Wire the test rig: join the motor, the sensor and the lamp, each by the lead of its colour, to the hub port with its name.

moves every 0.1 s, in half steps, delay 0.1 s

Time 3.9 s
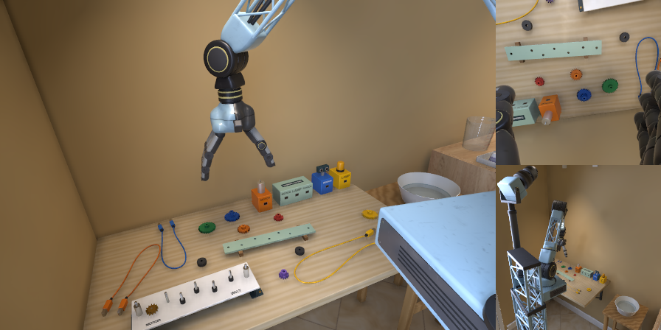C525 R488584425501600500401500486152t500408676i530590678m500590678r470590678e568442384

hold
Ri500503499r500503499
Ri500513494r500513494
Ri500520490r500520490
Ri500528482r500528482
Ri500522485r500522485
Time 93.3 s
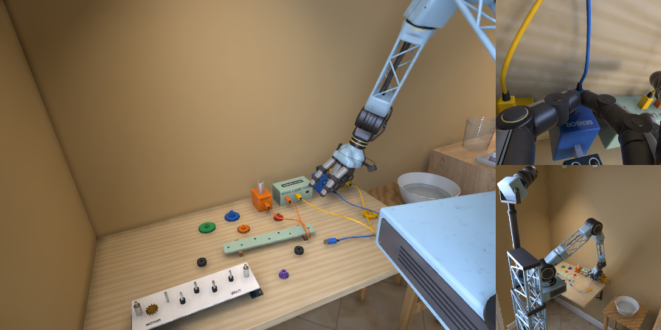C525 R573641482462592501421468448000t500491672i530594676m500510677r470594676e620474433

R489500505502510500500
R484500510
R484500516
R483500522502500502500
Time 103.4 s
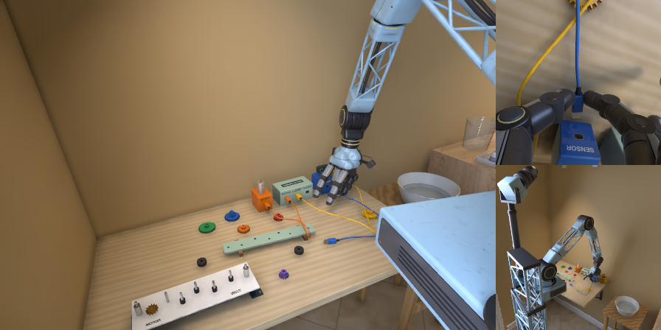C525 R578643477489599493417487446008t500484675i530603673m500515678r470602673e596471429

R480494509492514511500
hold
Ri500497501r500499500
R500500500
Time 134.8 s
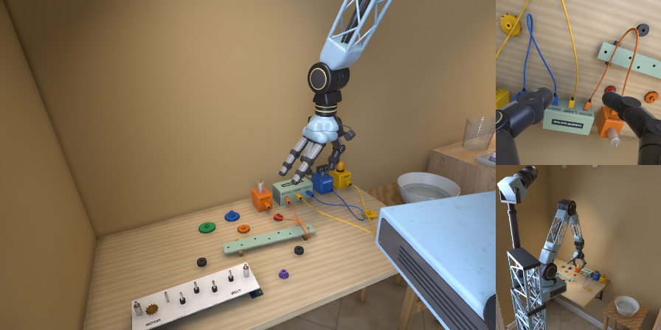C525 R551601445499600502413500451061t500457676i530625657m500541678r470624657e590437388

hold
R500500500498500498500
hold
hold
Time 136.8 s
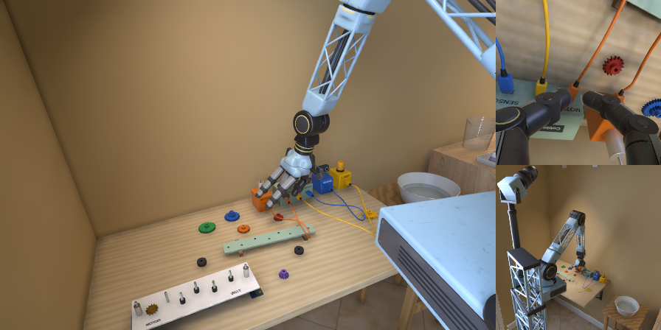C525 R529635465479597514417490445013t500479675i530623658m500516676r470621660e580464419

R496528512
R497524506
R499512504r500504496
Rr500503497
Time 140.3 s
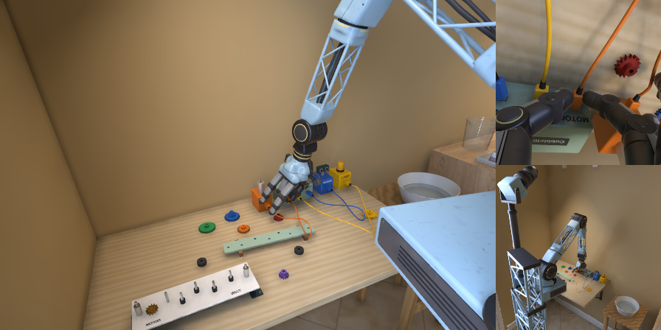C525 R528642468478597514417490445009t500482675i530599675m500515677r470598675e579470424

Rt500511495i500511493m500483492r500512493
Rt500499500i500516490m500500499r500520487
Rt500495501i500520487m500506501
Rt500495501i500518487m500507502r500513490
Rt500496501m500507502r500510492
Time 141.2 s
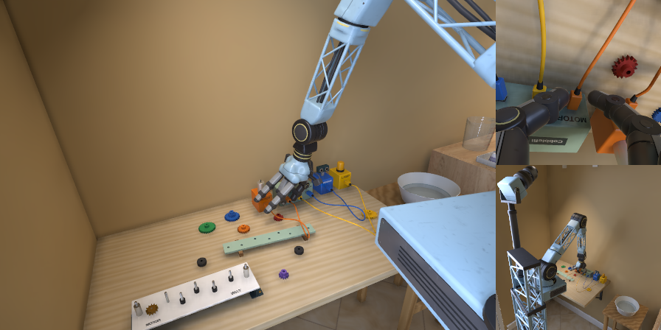C525 R528641467478597514417489445023t500476676i530624657m500522679r470624657e579469423

R531444492500500502500t500501500e546456474
R560462507497500504500e575472497
R584484522495500505500t500501500e597492516
R591496529495500507500e603504525
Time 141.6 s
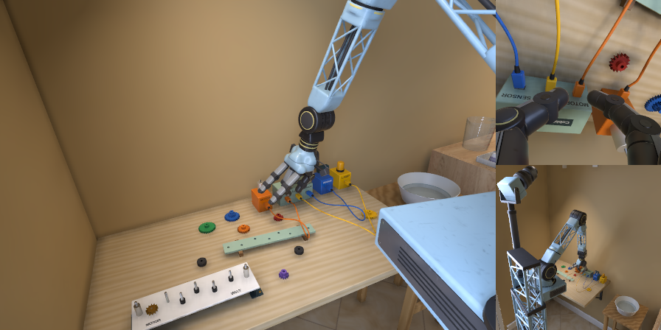C525 R534631466477596514417489445022t500476676i530625657m500521679r470625657e587462419

R579508528495500507500e597516530
R555524528
R533540527497500504500
R511546522
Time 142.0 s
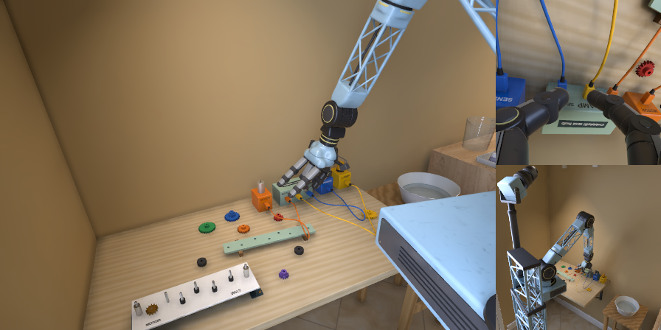C525 R550632472473596511418484445022t500476676i530625657m500521679r470625657e605464424

R502540514
R497530510
R495522505
hold
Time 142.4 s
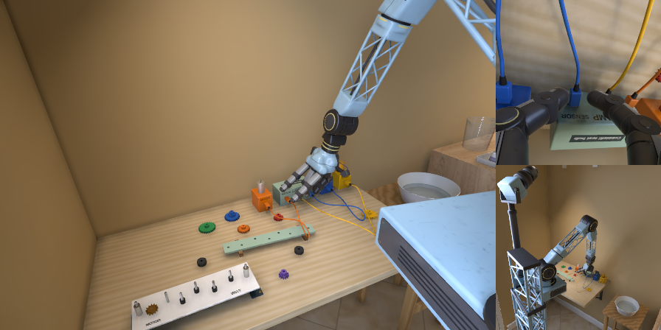C525 R551640475472596510418482445022t500476676i530625657m500521679r470625657e607471430

hold
hold
hold
Rt500501500m500498500
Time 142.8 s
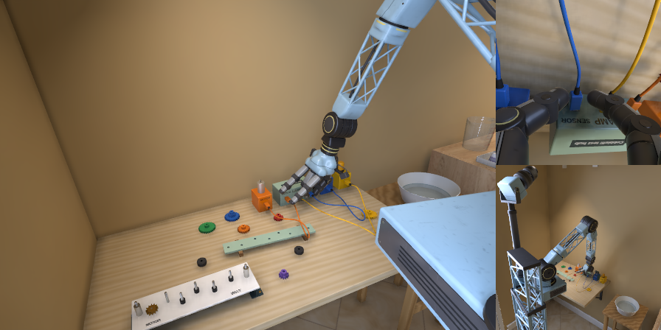C525 R550642476473596511418483445022t500476676i530625657m500521679r470625657e606472431

Rt500504500m500494500
Rt500505500
Rt500505500m500494499
Rt500499500m500494499
Rt500502499m500495498
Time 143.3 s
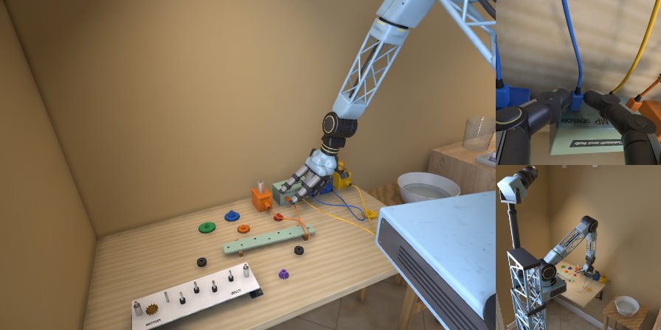C525 R550642476473596511418483445013t500480676i530625657m500516679r470625657e606472431

Rt500512495i500497502m500481492r500497502
Rt500522490i500494505m500470484r500494505
Rt500526488i500492506m500464479r500493506
R498500502i500492506m500465480r500492506
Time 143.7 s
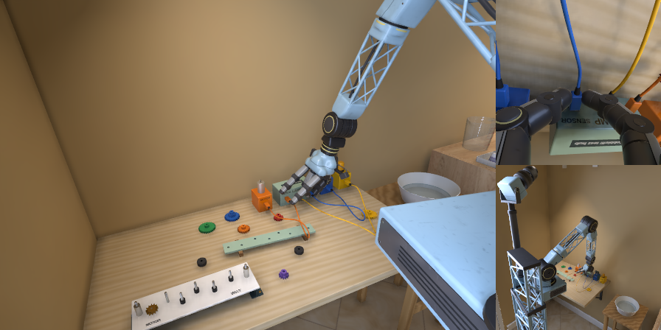C525 R550642476473596511418483445009t500481675i530621660m500513678r470622659e606472431

R495500503i500492506r500492506
R493500505502500502500i500492505r500492506
R491500507504500503500i500492505r500492505
R490500511506500503500i500492505r500492505
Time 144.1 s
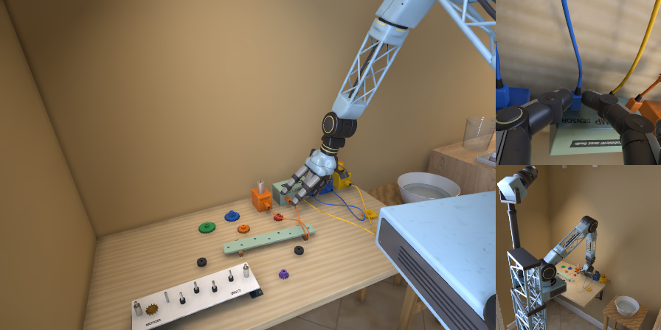C525 R550642476472596511418482446009t500481675i530612667m500513677r470613666e606472431

R488500514507500505500i500492505r500492505
Ri500492505r500492505
Ri500491504m500464480r500492504
hold
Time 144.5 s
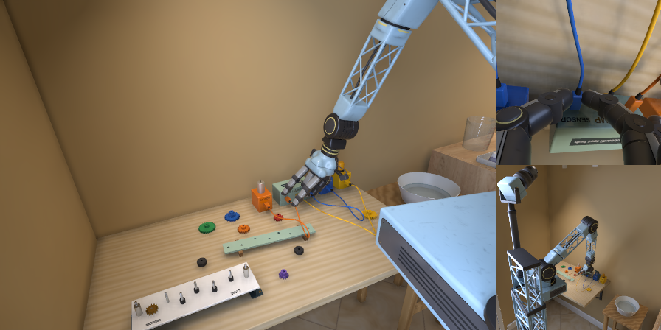C525 R550642476471595514418482446009t500482675i530603672m500513677r470603672e608473432

Ri500494503
Rr500496501
hold
R493500509
R496500499
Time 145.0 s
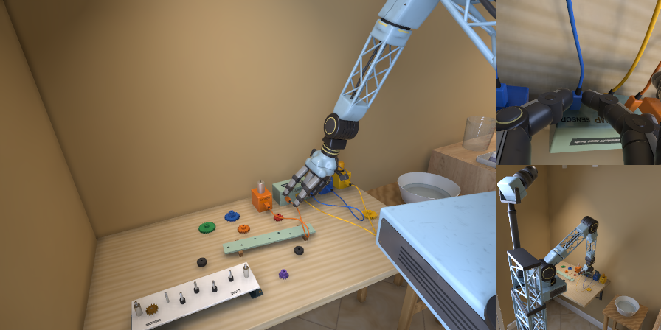C525 R550642476471595514418482446009t500482675i530596676m500513677r470595676e608473432

R499500494
hold
R499500496
hold
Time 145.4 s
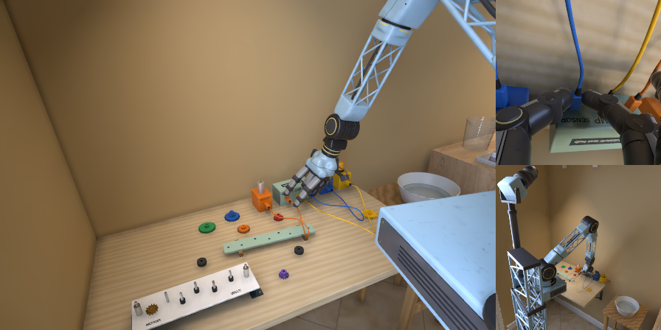C525 R550642476470594515418482446009t500481675i530595676m500513677r470594676e608473432

hold
Rt500522490i500501499m500466481r500502500
Rt500514494i500511494m500479489r500511495
Rt500502499i500520489m500498498r500522488
Rt500496501i500520488m500507501r500518490
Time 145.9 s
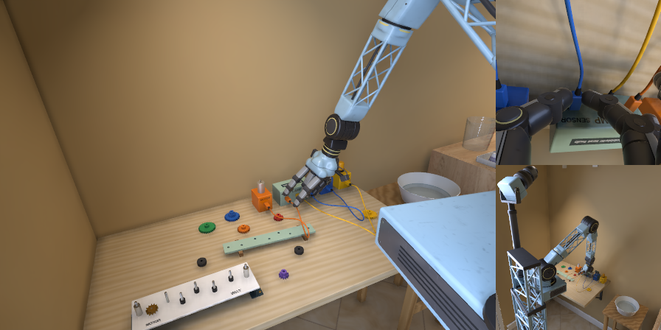C525 R550642476470594515418482446009t500481675i530601673m500513677r470600674e608473432

Rt500496501i500516489m500508501r500516489
Rt500496501i500507494m500508501r500511491
Rt500496500i500506495m500504500r500505495
Rt500498500i500505496m500501500r500508493
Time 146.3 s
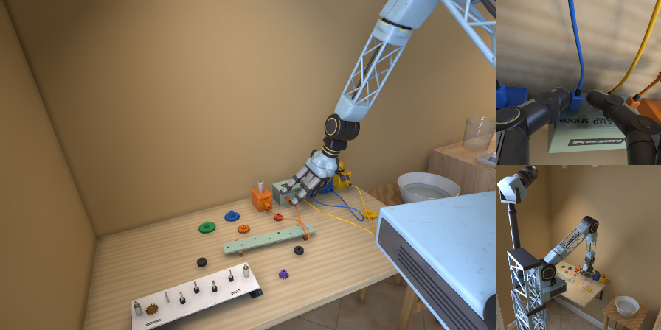C525 R550642475470594514418482445021t500477676i530618663m500522678r470618663e608473432

R500496498t500500499m500499500r500505496
R503488496t500501500i500505496r500503497
R503476492i500504496r500503497
R506458485
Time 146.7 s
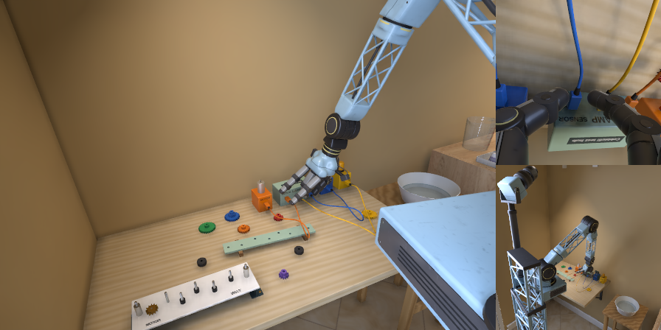C525 R550641475470594514418482445022t500476676i530623659m500522678r470622660e609472431

R509446479i500503497
R509442477i500504496
R507452481
R503472490500500500500
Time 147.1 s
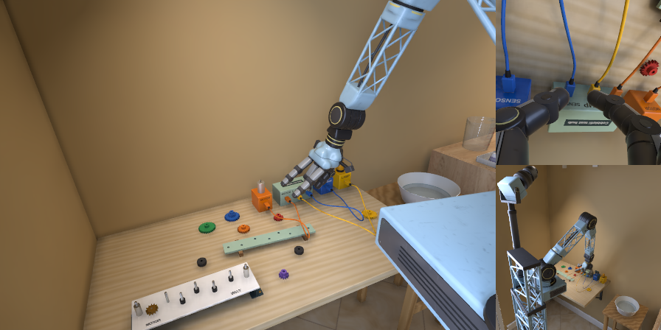C525 R551630471470594515418483445022t500477676i530622660m500521678r470624657e611464425

Ri500503497
hold
R500502500
R500498498t500499500i500503497m500501500
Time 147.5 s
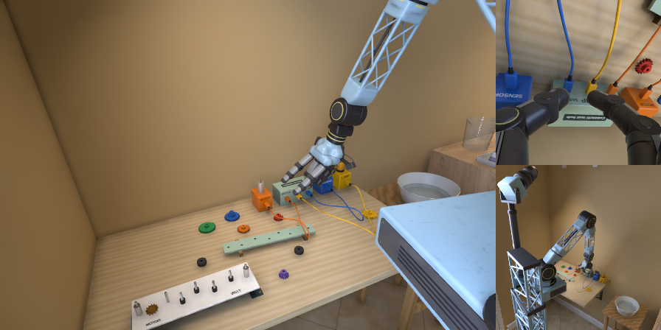C525 R552628471470594515418483445022t500477676i530621660m500521678r470624657e612461422

R504486486497502495500t500496500m500504500
R510468473495502491500t500492500m500508500
R512448457492502485500t500489500i500503497m500510500
R516436448491504480500t500488500m500512500e433432418
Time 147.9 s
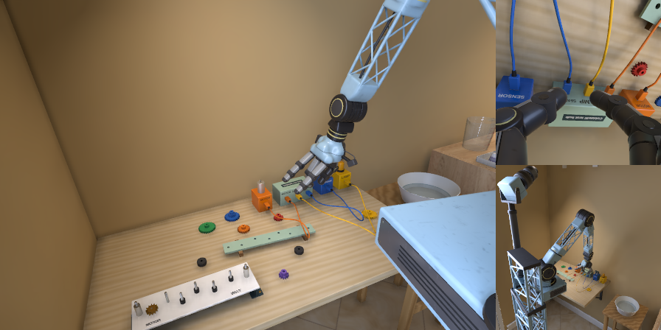C525 R553624467474596513417484446031t500472676i530620661m500526678r470624657e609458419

R516432442489504478500t500488500i500503497m500512500e430432409
R517430440487504478500t500490500i500503497m500509500e440438409
R521430440487504478500i500503497
R520432444487504478500i500503497
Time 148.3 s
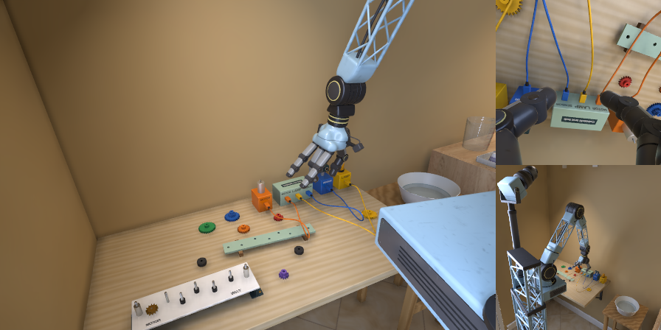C525 R557611455487599506414492449056t500459676i530618663m500539678r470624657e598445402

R517442450489504480500
R514454460490504484500
R510472475494502489500
Ri500506495
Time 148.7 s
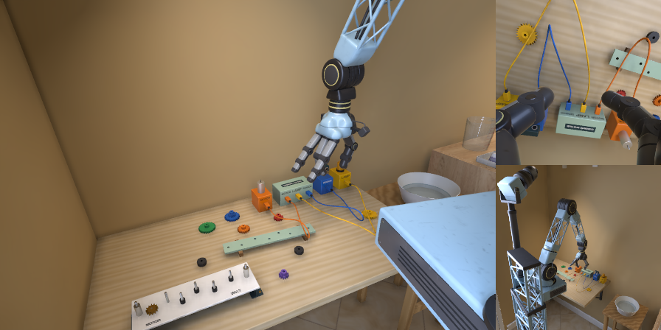C525 R561600446498600501412499452059t500457676i530616665m500540678r470624657e594437388

hold
hold
Ri500505496
Ri500505496
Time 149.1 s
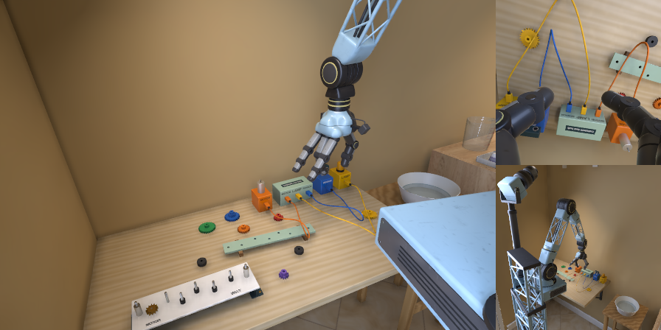C525 R561600446500600500412500452059t500457676i530618663m500540678r470624657e593436386

Ri500505496
Ri500504496
hold
hold
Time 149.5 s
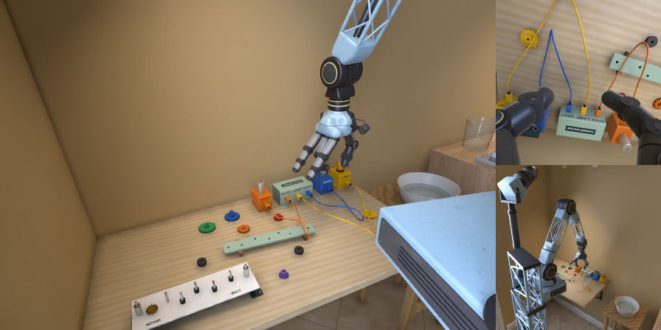C525 R561600445500600500413500452059t500457676i530623658m500540678r470624657e593436386

hold
hold
hold
hold
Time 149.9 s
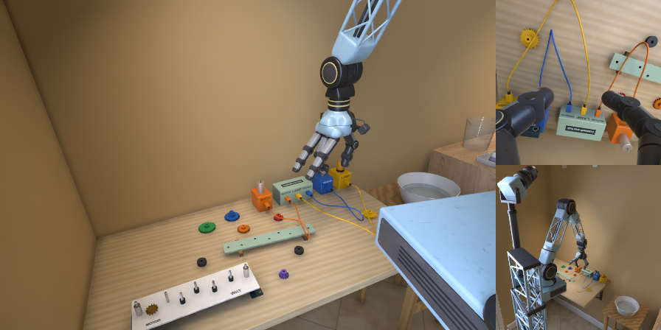C525 R561600445500600500413500452059t500457676i530624657m500540678r470624657e593436386

hold
hold
hold
hold
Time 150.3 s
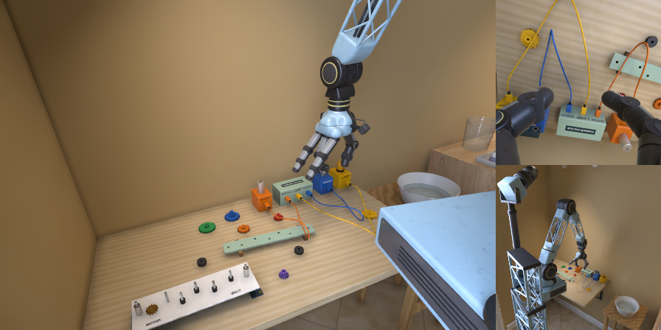C525 R561600445500600500413500452059t500457676i530624657m500540678r470624657e593436386

done
